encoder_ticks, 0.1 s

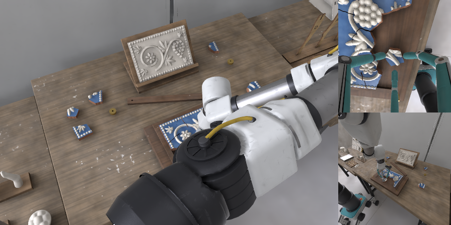R joints 60 103 -114 136 50 -50 -95, 211 -465 74, 0 0 -100, -78 62 0, 45, tips 0 -29 199, 24 15 198, -25 14 199. Torso joints 521. Base. Camera -50 -49 997, 40 -37 -84, -68 -74 0
2726,3222,755,3595,2615,1474,963,45,0,-29,199,24,15,198,-25,14,199,521,0,0,2048

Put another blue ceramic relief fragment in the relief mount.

2743,3234,734,3609,2604,1468,1097,35,0,-22,198,17,10,197,-17,9,198,518,0,0,2048
